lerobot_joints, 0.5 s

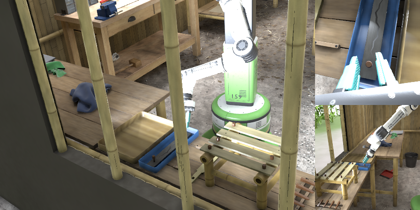R joints -34 59 122 102 -12 -72 82, 741 -138 78, 59 1 -81, 1 -100 -1, 33. Torso joints 581. Camera 2348 442 1190, -79 -35 -50, -34 93 -11
{"j1.pos": -34.2, "j2.pos": 59.4, "j3.pos": 122.2, "j4.pos": 102.4, "j5.pos": -12.5, "j6.pos": -71.6, "j7.pos": 82.3, "grip.pos": 35, "t1.pos": 581.4}

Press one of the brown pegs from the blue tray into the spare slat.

{"j1.pos": -33.2, "j2.pos": 57.4, "j3.pos": 122.8, "j4.pos": 97.7, "j5.pos": -11.1, "j6.pos": -68.5, "j7.pos": 82.1, "grip.pos": 33, "t1.pos": 581.4}
